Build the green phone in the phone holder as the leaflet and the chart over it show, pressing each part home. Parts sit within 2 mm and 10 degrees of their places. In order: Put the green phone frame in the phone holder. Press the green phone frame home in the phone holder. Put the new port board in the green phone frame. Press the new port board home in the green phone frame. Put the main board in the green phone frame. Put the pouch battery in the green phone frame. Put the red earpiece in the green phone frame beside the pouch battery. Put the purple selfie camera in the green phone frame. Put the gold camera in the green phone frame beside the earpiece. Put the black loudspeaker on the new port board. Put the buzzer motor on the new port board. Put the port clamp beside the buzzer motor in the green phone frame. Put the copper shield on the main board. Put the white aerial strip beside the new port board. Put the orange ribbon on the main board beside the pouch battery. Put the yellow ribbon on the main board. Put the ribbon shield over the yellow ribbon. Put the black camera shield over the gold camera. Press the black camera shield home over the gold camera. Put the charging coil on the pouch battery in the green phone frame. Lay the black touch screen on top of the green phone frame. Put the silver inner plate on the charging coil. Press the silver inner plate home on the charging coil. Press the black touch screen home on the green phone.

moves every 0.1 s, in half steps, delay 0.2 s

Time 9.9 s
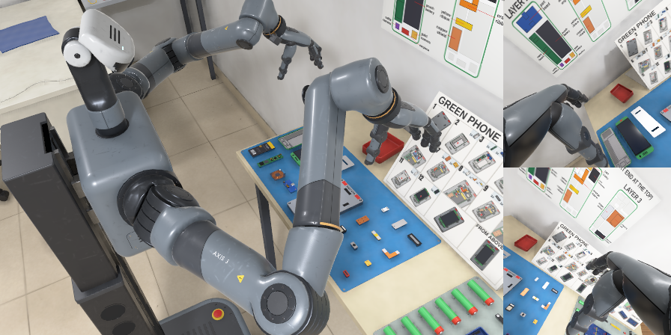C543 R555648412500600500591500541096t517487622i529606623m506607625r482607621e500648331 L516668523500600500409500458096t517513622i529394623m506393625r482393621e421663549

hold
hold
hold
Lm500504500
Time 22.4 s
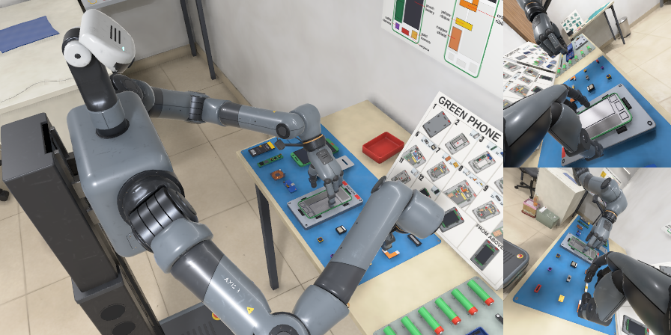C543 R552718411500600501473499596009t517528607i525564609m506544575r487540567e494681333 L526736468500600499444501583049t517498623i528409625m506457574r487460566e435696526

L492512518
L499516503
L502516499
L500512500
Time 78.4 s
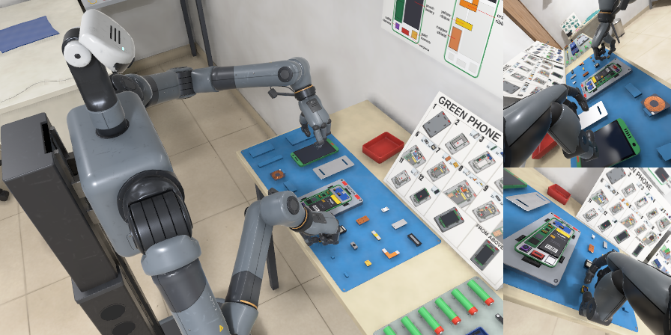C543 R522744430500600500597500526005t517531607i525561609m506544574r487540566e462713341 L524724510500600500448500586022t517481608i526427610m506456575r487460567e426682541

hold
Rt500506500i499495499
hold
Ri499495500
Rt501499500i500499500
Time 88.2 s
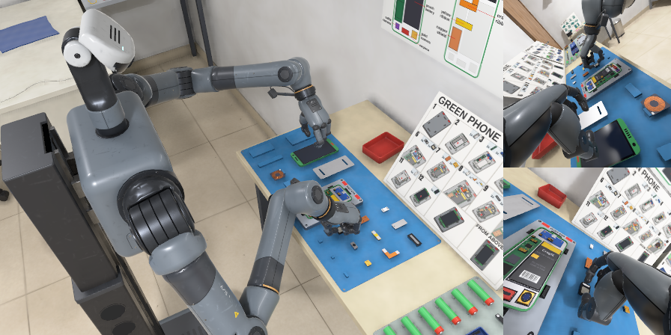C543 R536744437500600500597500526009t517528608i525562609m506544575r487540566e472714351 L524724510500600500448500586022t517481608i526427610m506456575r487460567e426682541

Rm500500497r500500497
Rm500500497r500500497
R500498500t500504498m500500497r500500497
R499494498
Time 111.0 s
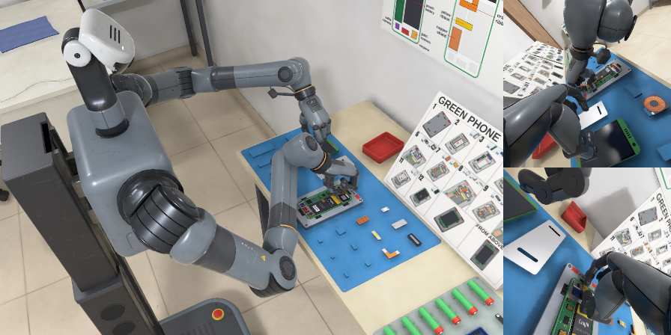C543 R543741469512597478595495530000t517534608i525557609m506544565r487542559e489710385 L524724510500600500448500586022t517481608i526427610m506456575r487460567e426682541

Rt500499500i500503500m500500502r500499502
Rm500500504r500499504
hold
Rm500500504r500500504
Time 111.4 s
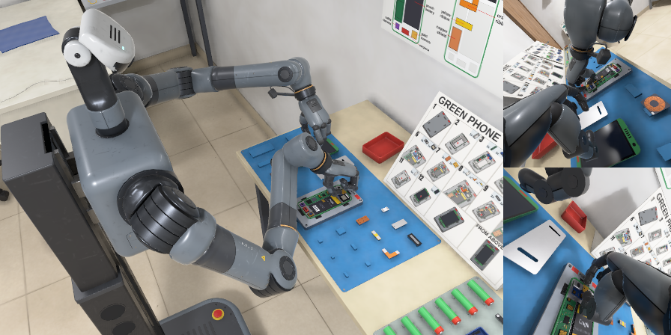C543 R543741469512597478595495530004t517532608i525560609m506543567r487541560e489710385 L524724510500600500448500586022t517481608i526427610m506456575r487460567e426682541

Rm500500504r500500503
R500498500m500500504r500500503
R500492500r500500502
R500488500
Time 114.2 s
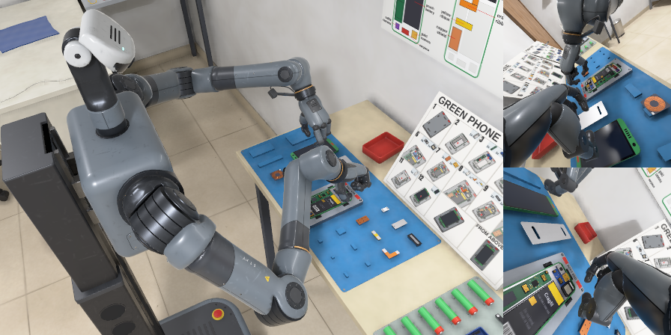C543 R548735460522597486566496575009t517529608i525564609m506543574r487540567e493705366 L524724510500600500448500586022t517481608i526427610m506456575r487460567e426682541

R510506459501432502500
R513510460501434502500
R511516461499434503500
R509520469499440503500
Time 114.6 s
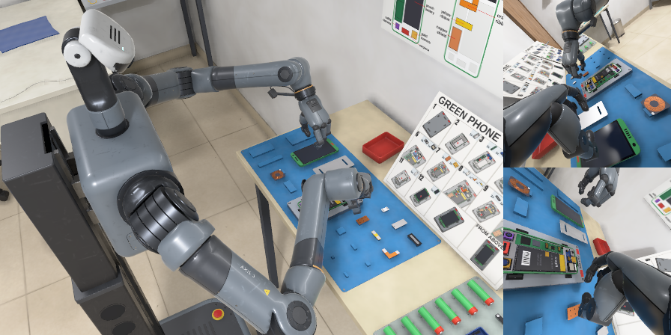C543 R550736452525597498522496597009t517529608i525564609m506543574r487540567e496695349 L524724510500600500448500586022t517481608i526427610m506456575r487460567e426682541

R508520479501450502500
R506516487501464502500
R502510492501476502500
R501506497501488502500
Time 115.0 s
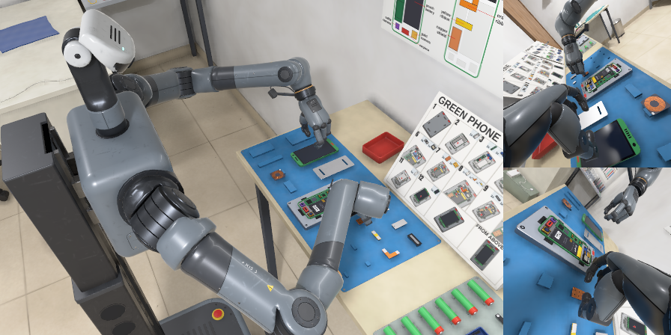C543 R552739446523597508482496598009t517529608i525564609m506543574r487540567e500685344 L524724510500600500448500586022t517481608i526427610m506456575r487460567e426682541

hold
hold
hold
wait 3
R499508498
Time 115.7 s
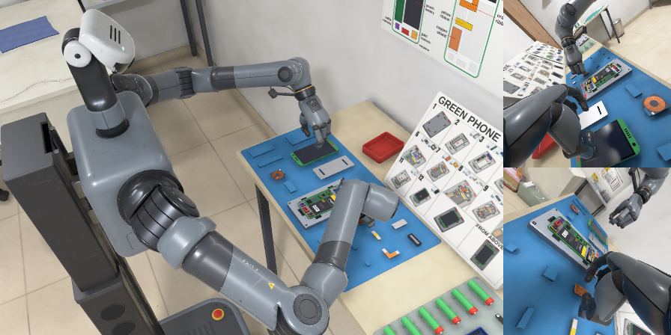C543 R552741445521597510474496596009t517529608i525564609m506543574r487540567e501684345 L524724510500600500448500586022t517481608i526427610m506456575r487460567e426682541

R501514497499500498500
R501514497
R502510499
R500506500498500501500
R500504500
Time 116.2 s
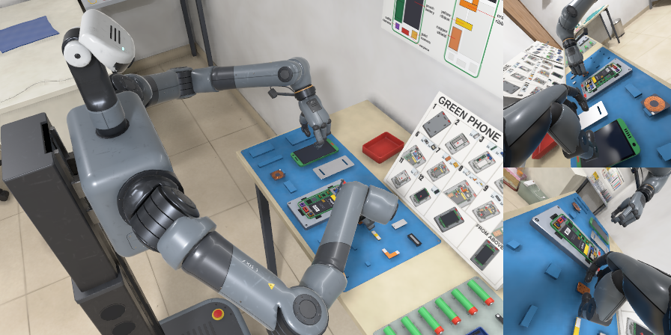C543 R553743445522597510474496596009t517529608i525564609m506543574r487540567e501685345 L524724510500600500448500586022t517481608i526427610m506456575r487460567e426682541

R500500500500500500500
R500500500
hold
hold
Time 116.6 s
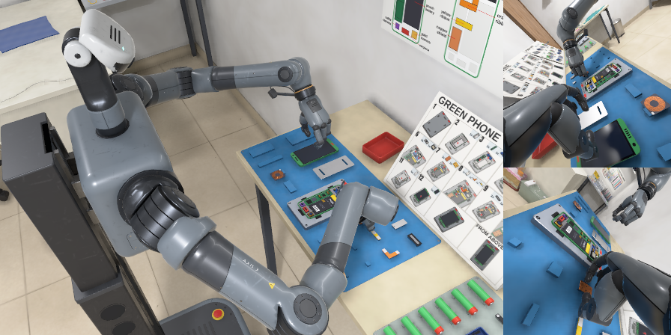C543 R553744445521597509474497597009t517529608i525564609m506543574r487540567e501685346 L524724510500600500448500586022t517481608i526427610m506456575r487460567e426682541

Rt500505500i499495500
hold
Ri499495500
Rt500499500i500499500
Rt501500499i500497498
Rt501502498i500496497m500500497r500500497
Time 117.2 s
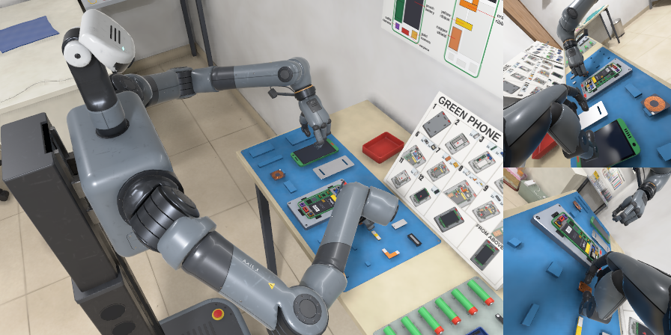C543 R553744445521597509474497597003t517532608i525560610m506543574r487540567e501685346 L524724510500600500448500586022t517481608i526427610m506456575r487460567e426682541

hold
Rt501504498i500496498m500500497r500500497
Rm500500497r500500497
Rt500504499m500500497r500500497
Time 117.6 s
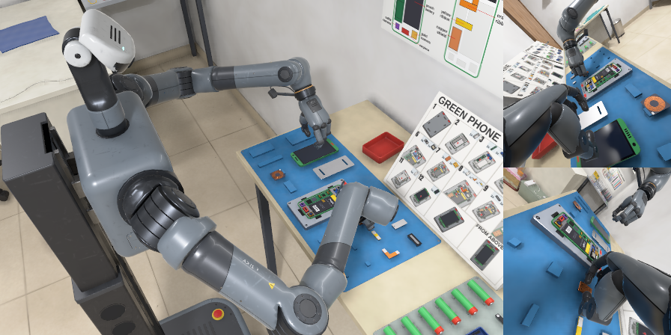C543 R553744445521597509474497597004t517531607i525559609m506543572r487540564e501685346 L524724510500600500448500586022t517481608i526427610m506456575r487460567e426682541

R500496500m500500497r500500497
R500492500
R495484503t501504498m500500497r500501498
R485476506
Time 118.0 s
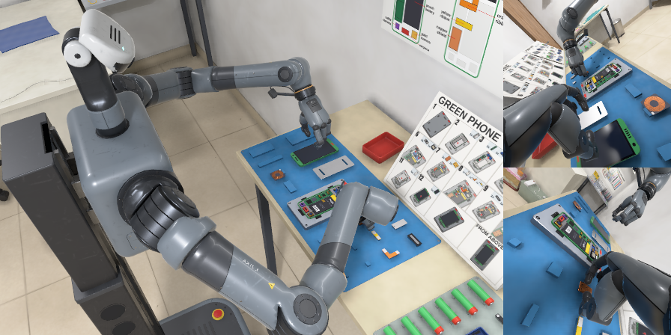C543 R553744445521597509474497597004t517531608i525559609m506543568r487541561e501685346 L524724510500600500448500586022t517481608i526427610m506456575r487460567e426682541

R465472519
R437472535
R415480548
R403490556
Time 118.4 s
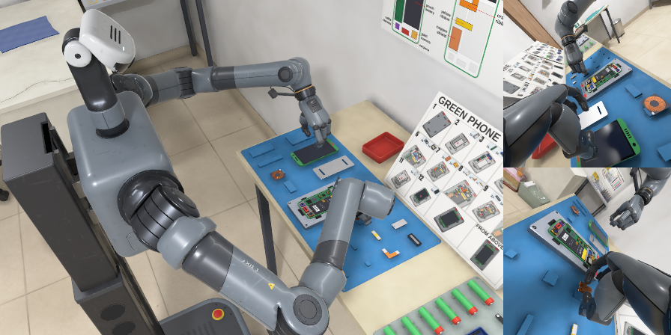C543 R549739447522597509474497597004t517531608i525559609m506543566r487541559e501684345 L524724510500600500448500586022t517481608i526427610m506456575r487460567e426682541

R403498556
R411502550
R432504538
R456506524
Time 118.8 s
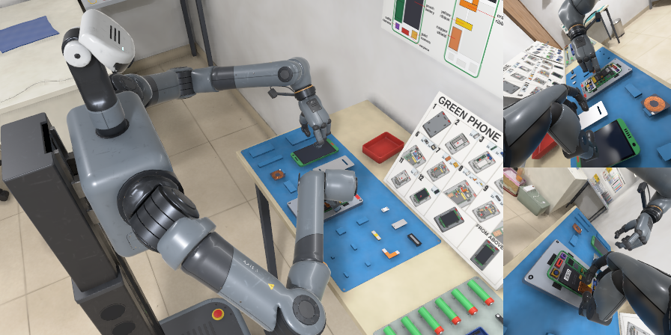C543 R530737458522597509474497597004t517531608i525559609m506543565r487541559e499689347 L524724510500600500448500586022t517481608i526427610m506456575r487460567e426682541

R478504513503498501500
R493504504
R500502500500500500500
hold
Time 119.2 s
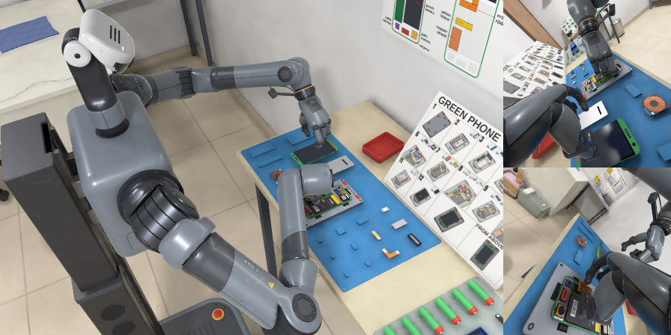C543 R519738464522597509474497596004t517531608i525559609m506543565r487541559e498693350 L524724510500600500448500586022t517481608i526427610m506456575r487460567e426682541

R500500500
hold
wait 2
R500506500500498500500
R500512500498496501500
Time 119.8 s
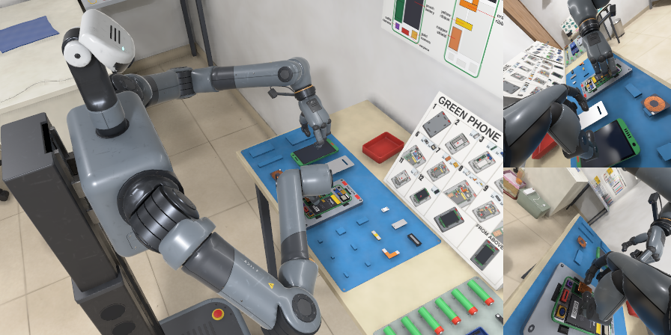C543 R519738464522597509474497596004t517531608i525559609m506543565r487541559e498693350 L524724510500600500448500586022t517481608i526427610m506456575r487460567e426682541

R501512502
R498510501
R498506501
R499504498
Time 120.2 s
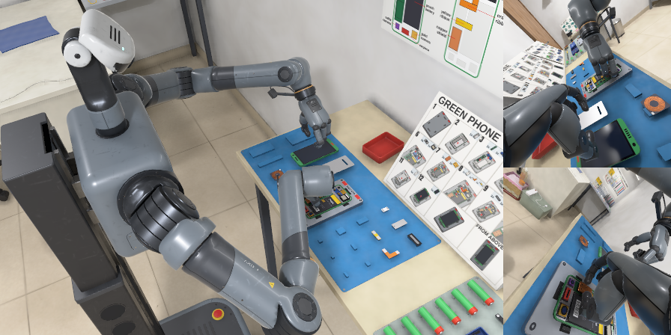C543 R520740464521597509472497596004t517531608i525559609m506543565r487541559e498693351 L524724510500600500448500586022t517481608i526427610m506456575r487460567e426682541

hold
hold
R500500500
hold
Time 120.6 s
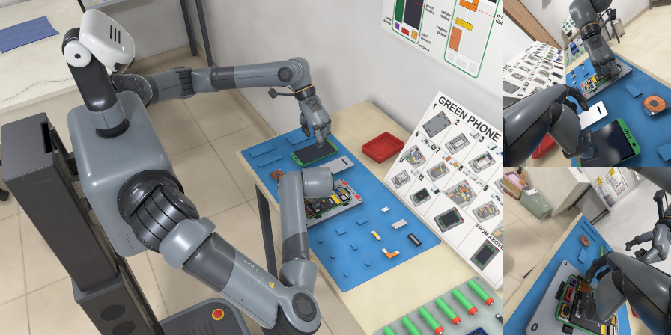C543 R519741464521597509472497596004t517531607i525559609m506543565r487541559e498694351 L524724510500600500448500586022t517481608i526427610m506456575r487460567e426682541

Rt500503499i500497499m500501500r500501499
Rt500501500i500499500r500500499
Rt500499500i500501500m500499500r500499500
Rt500498500i500502500m500499500r500499501
Rt500497500i500503500
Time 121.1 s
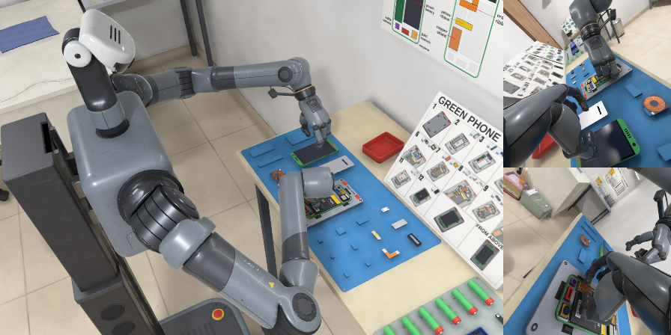C543 R519741464521597509472497596004t517531608i525559609m506544565r487542558e498694351 L524724510500600500448500586022t517481608i526427610m506456575r487460567e426682541

Rt500499500i500503500m500500504r500500503
Rm500500506r500499505
Rm500500506r500499506
R500498500m500501505
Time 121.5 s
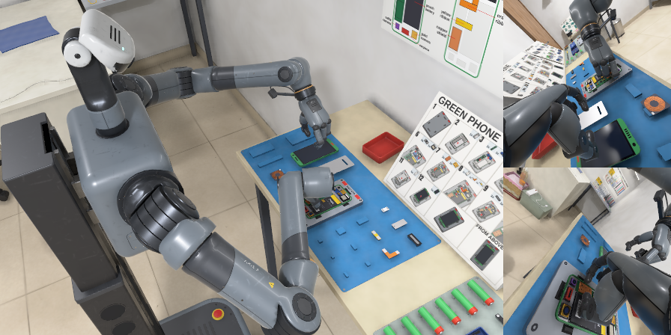C543 R519741464521597509472497596007t517529608i525562609m506543568r487541560e498694351 L524724510500600500448500586022t517481608i526427610m506456575r487460567e426682541

R500494500r500500503
R499490503m500501502
R497494514
R495498526m500500501
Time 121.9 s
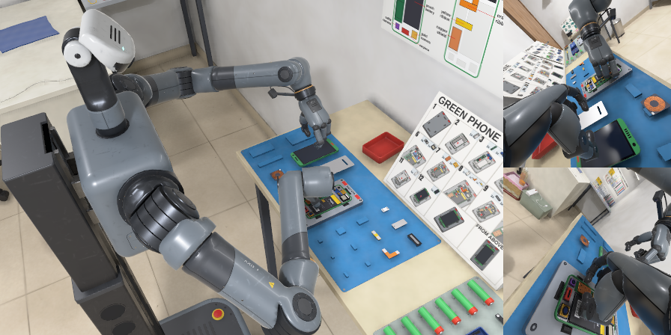C543 R520740464521597509472497596008t517529607i525563609m506544574r487540566e498693351 L524724510500600500448500586022t517481608i526427610m506456575r487460567e426682541

R496504521
R499506510
R498508501
R499510498
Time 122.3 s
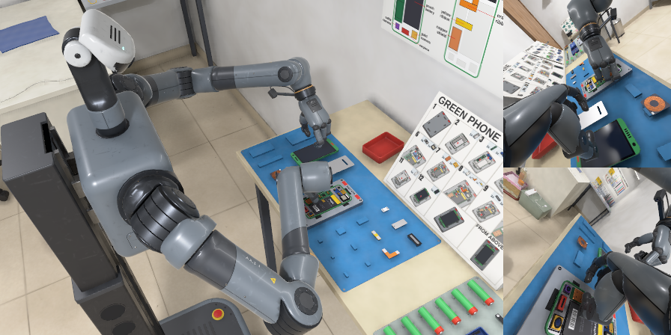C543 R519740468521597509472497596008t517529607i525563609m506544575r487540567e499694354 L524724510500600500448500586022t517481608i526427610m506456575r487460567e426682541

hold
hold
R500494500t501499501
R499482498
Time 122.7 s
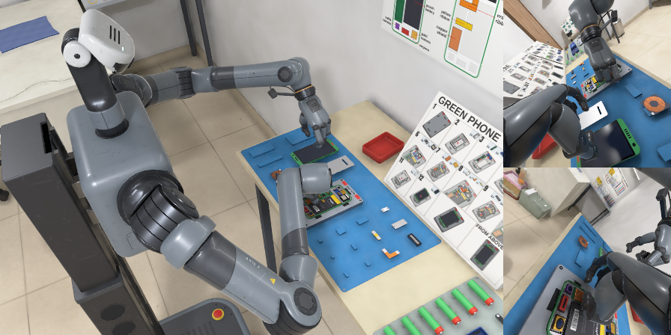C543 R519741468521597509472497596007t516530607i525563609m506544575r487540567e499695355 L524724510500600500448500586022t517481608i526427610m506456575r487460567e426682541

R500478500
R500484500
R500492500
R500496500
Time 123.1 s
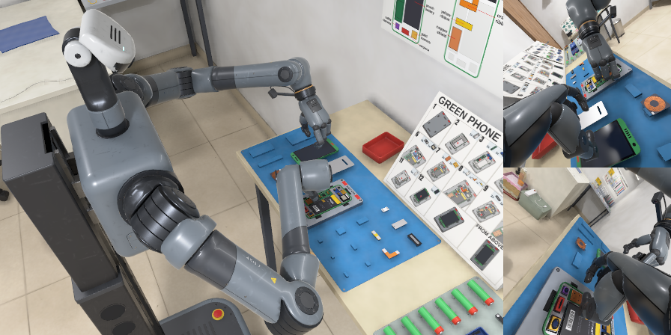C543 R519738468521597509472497596008t517529608i525563609m506544575r487540567e499694354 L524724510500600500448500586022t517481608i526427610m506456575r487460567e426682541

hold
hold
R516494495t500503500i500498500
R535488488t500502499i500498499
R565490480t500502500i500498500
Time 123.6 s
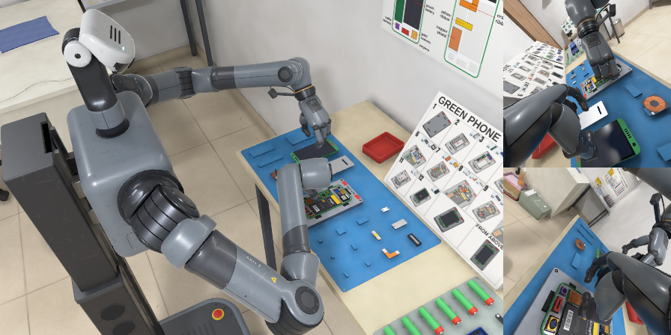C543 R519738468521597509472497596008t517529608i525563609m506544575r487540567e500694354 L524724510500600500448500586022t517481608i526427610m506456575r487460567e426682541

R591494474t500501499i500498499
R610496470t500503499i500497499m500500497r500500498
R615498466502502499500t500499500i500499500m500500501r500501500
R618500464t500499501i500501501m500500501r500500501
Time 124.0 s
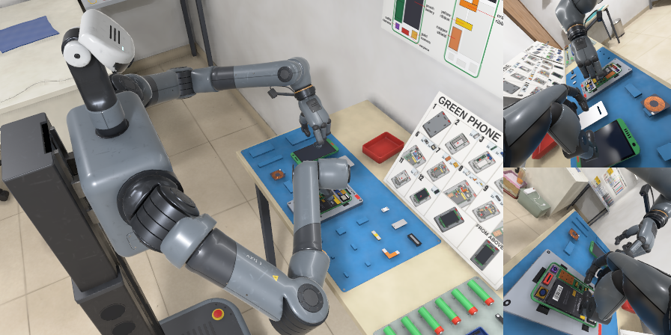C543 R532736464521597509472497596004t518532607i525561609m506544575r487540567e502689353 L524724510500600500448500586022t517481608i526427610m506456575r487460567e426682541

R617502465t500499501
R604512471499502498500
R583524476
R554526484
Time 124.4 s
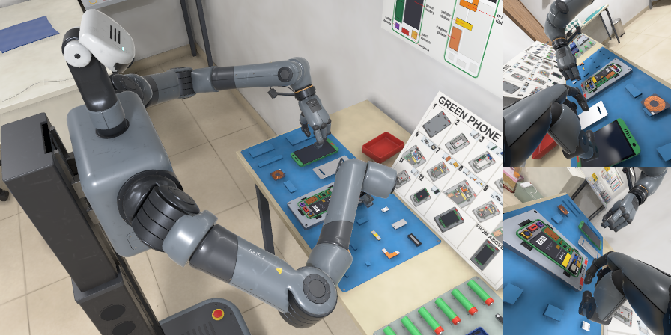C543 R557735457521597510473496596004t517532607i525560609m506544575r487540567e506684356 L524724510500600500448500586022t517481608i526427610m506456575r487460567e426682541

R525522492500502500500
R509514495
R502506499
hold
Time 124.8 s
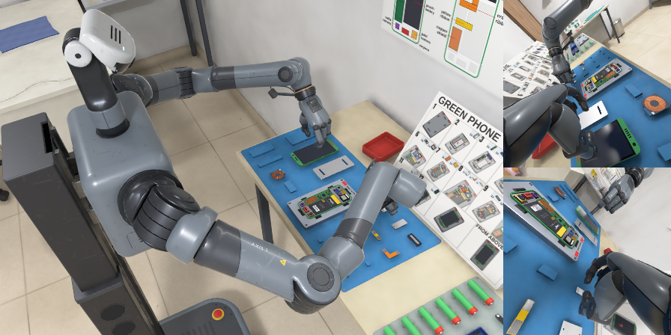C543 R569741453521597510474496597004t517532608i525560609m506544575r487540567e508685362 L524724510500600500448500586022t517481608i526427610m506456575r487460567e426682541

hold
hold
hold
hold
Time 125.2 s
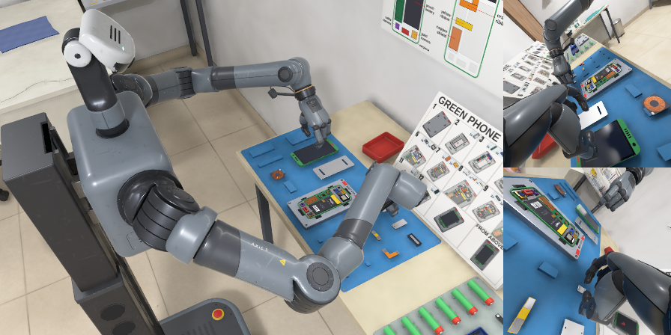C543 R570741453521597509474496597004t517532608i525560609m506544575r487540567e508685362 L524724510500600500448500586022t517481608i526427610m506456575r487460567e426682541

R499506498
R500510500
R500512500
R500508500
R499506498
hold
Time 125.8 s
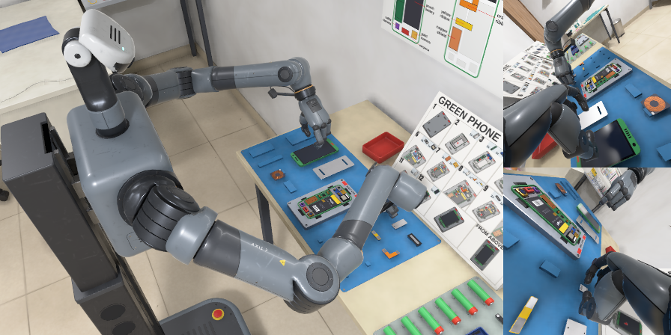C543 R570742453521597509474496597004t517532608i525560609m506544575r487540567e508685362 L524724510500600500448500586022t517481608i526427610m506456575r487460567e426682541

R500502500
hold
hold
hold
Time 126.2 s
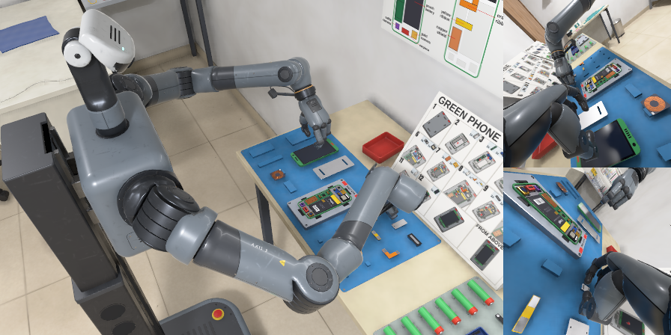C543 R570743453521597509474496597004t517532608i525560609m506544575r487540567e508686362 L524724510500600500448500586022t517481608i526427610m506456575r487460567e426682541

Rt500506500i500495500
hold
Ri500495500
Rt500498500i500499500
Rt500501498i500497498m500500499r500500499
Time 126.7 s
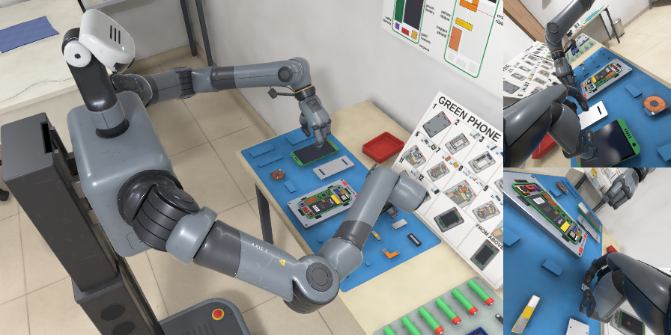C543 R570743453521597509474496597000t517536608i525557609m506544575r487540567e508686362 L524724510500600500448500586022t517481608i526427610m506456575r487460567e426682541

Rt501503498i500496497m500500497r500500497
Rt501504498i500496497
Ri500496498m500500497r500500497
Rm500500497r500500497
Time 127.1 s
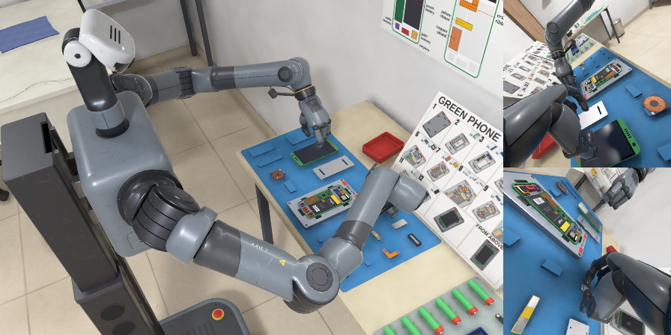C543 R570743453521597509474496597000t517535607i525556609m506544574r487540566e508686362 L524724510500600500448500586022t517481608i526427610m506456575r487460567e426682541

Rm500500497r500500497
R500496500m500500497r500500497
R500492500
R495484503m500500497r500501498
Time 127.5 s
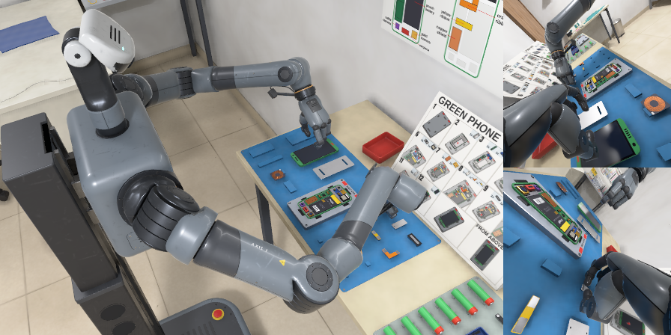C543 R570743453521597509474496597000t517535608i525556609m506544570r487540562e508686362 L524724510500600500448500586022t517481608i526427610m506456575r487460567e426682541

R484476507
R463472520
R435474536m500500499r500501499
R411482550500498500500
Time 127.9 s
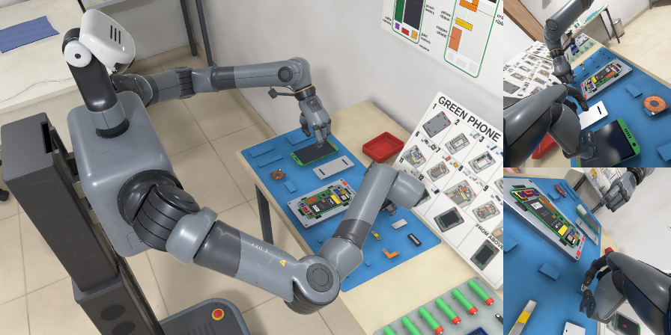C543 R568740454521597509474496597000t517535608i525556609m506544566r487541559e508685361 L524724510500600500448500586022t517481608i526427610m506456575r487460567e426682541

R399492558
R401500557
R410504551
R430504539
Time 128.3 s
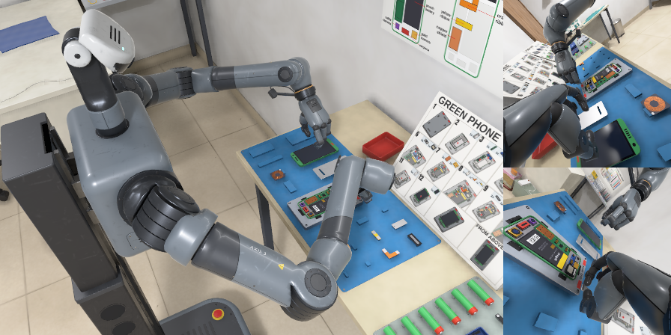C543 R551737464522597509474497596000t517535608i525556609m506544566r487542558e506687359 L524724510500600500448500586022t517481608i526427610m506456575r487460567e426682541

R456506524
R477506512
hold
R498502501
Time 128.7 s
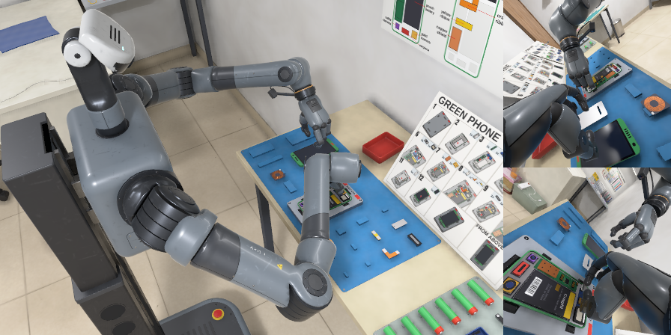C543 R536738472522597509474497596000t517535608i525556609m506544566r487542558e504691362 L524724510500600500448500586022t517481608i526427610m506456575r487460567e426682541

hold
hold
hold
hold
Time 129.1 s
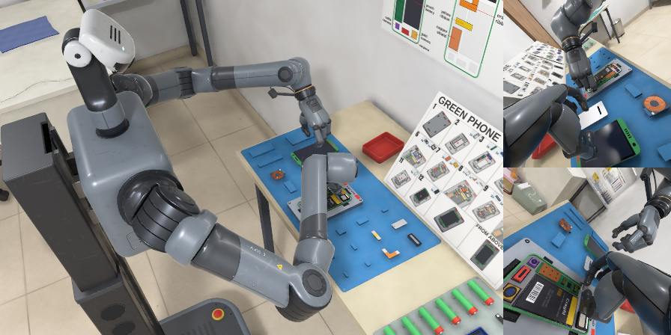C543 R535739473522597509474497596000t517535608i525556609m506544566r487542558e504691362 L524724510500600500448500586022t517481608i526427610m506456575r487460567e426682541

hold
R500504500502500496500
R500506500503502493500
R500508500
R500508500
R500508500
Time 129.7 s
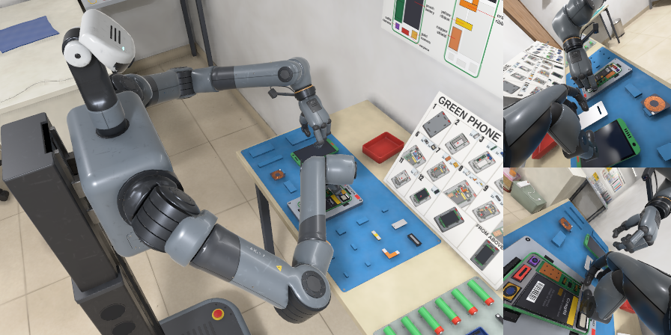C543 R535739473524597510474496596000t517535608i525556609m506544566r487542558e503692361 L524724510500600500448500586022t517481608i526427610m506456575r487460567e426682541

hold
R500502500
hold
hold
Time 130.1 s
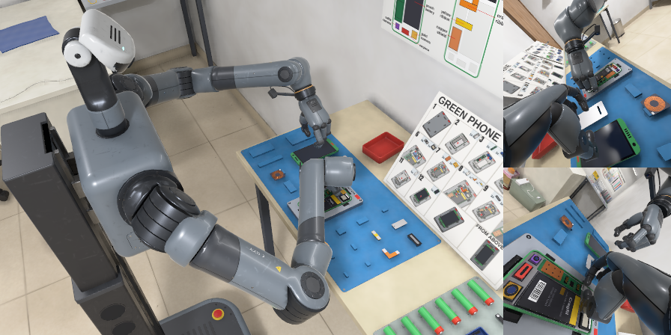C543 R536741473524596510474496597000t517535608i525556609m506544566r487542558e503693361 L524724510500600500448500586022t517481608i526427610m506456575r487460567e426682541

Rt500503499i500497499
Rt500501500i500499500
Rt500499500i500501500
Rt500498500i500502500
Rt500497500i500503500
